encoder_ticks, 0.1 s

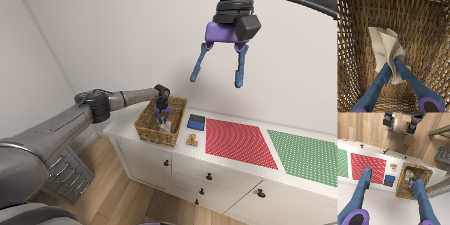R joints 116 7 -80 76 -68 108 -106, 445 3 1235, 0 0 -100, 0 100 0, 100. L joints 77 24 -90 53 -96 79 -125, 634 238 851, 0 0 -100, -42 91 0, 7. Torso joints 255. Camera 122 27 1357, 75 25 -62, 31 -95 0
3363,2132,1138,2911,1279,3277,847,100,2927,2323,1024,2655,952,2945,623,7,255

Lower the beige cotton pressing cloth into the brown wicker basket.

3363,2132,1138,2912,1279,3277,847,100,2953,2335,1030,2682,960,2974,634,47,255
